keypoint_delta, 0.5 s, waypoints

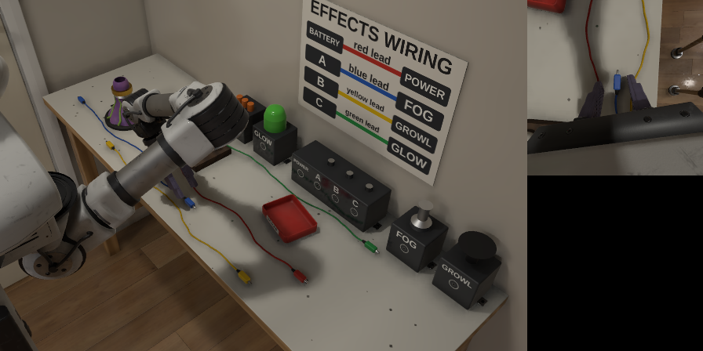R -194 871 929, 40 87 -29, -59 0 -81, 39. Base. Camera 923, 0 67 75, 100 1 0

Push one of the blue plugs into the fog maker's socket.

R501531499491501488507501509 B500500500
